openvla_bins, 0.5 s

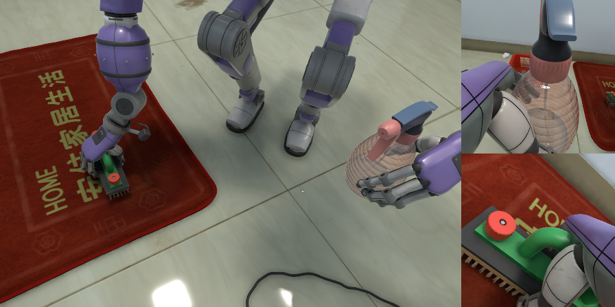R -339 40 892, -9 58 81, -84 39 -37, 46, tips 17 10 124, 22 71 125, 4 71 125, -13 70 122. L 245 23 533, -52 14 84, 65 -57 50, 81, tips 16 -1 124, 21 -96 125, 4 -97 125, -12 -90 122. Base. Camera 775, 9 -62 -78

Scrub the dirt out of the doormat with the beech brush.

193 94 165 130 131 126 81 128 128 128 128 128 128 128 128 128 128 128 128 128 128 128 128 128 128 175 127 128 128 128 128 128 128 128 128 128 128 128 128 128 128
